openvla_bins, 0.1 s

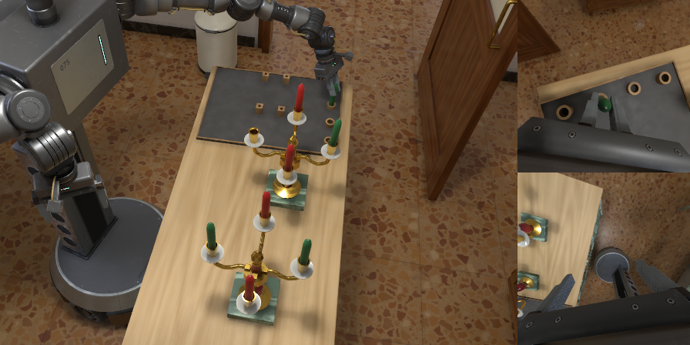R -398 79 1134, -4 61 79, -94 25 -23, 110. L 273 -295 1865, 30 77 57, -62 61 -50, 20. Base. Camera 2200, 4 -61 -79

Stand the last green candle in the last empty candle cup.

128 128 128 128 128 128 255 128 128 128 128 128 128 21 128 128 128
